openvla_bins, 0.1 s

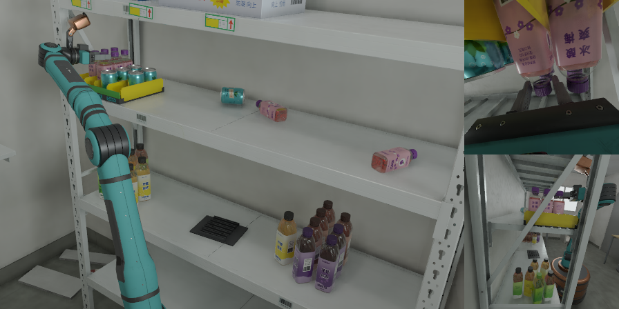R -519 -404 1846, 74 -15 66, -67 -33 67, 41. Base. Camera 1043, 5 -92 -40

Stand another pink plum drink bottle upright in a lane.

123 130 122 128 128 128 95 128 128 128
